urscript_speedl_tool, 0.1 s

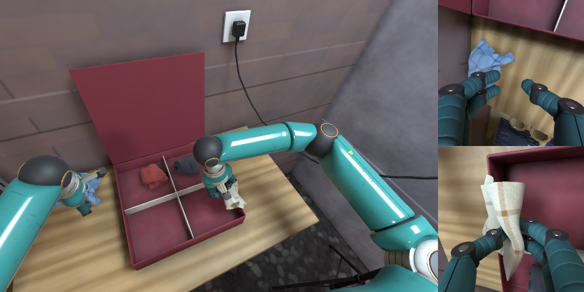R 64 613 344, 25 96 11, -87 27 -42, 0, tips 0 -8 145, 12 7 146, -12 7 147. L -327 560 278, -21 93 30, 54 37 -76, 28, tips 0 23 145, 12 -22 147, -12 -22 147. Base. Camera 1447, 6 75 65, 100 -8 0

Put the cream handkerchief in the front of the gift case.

speedl(in_tool([-0.001, 0.091, 0.022, 0.37, -0.02, 0.02]), a=5) # right
rq_move(255) # right
set_thumb([0.000, 0.000, 0.000]) # right
set_index([0.000, 0.000, 0.000]) # right
set_middle([0.000, 0.000, 0.000]) # right
speedl(in_tool([0.000, 0.000, 0.000, 0.00, 0.00, 0.00]), a=5) # left
rq_move(198) # left
set_thumb([0.000, 0.000, 0.000]) # left
set_index([0.000, 0.000, 0.000]) # left
set_middle([0.000, 0.000, 0.000]) # left
set_base([0.000, 0.000, 0.00])
